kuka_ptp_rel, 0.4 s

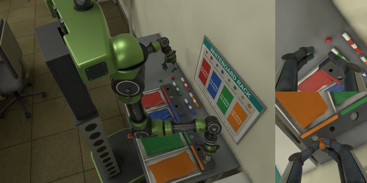R joints 30 -1 101 -35 -99 -90, 386 -458 102, 9 4 -99, 57 82 9, 2, tips 0 -11 145, 12 11 146, -12 7 146. L joints 4 11 86 37 -80 113, 568 190 101, 0 0 -100, 47 -88 0, 36, tips 0 27 145, 12 -26 147, -12 -26 147. Torso joints 707. Base. Camera -95 -694 1227, 25 57 -78, 88 -46 -6

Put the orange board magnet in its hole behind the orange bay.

R: PTP_REL {A1 0.09, A2 1.66, A3 -3.08, A4 -2.97, A5 1.58, A6 -3.60}
R: GRIP(0.0)
